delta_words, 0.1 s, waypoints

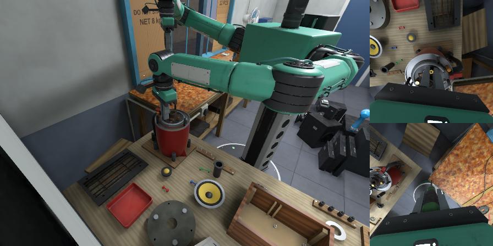R -78 200 876, 0 100 0, -22 0 97, 29. L -66 386 550, 0 100 0, -55 1 83, 9. Base. Camera 602, 2 61 79, 100 -4 0

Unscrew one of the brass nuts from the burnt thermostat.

R right 0 ccw 1 close 29 L up 1 ccw 38 close 9 B500500499
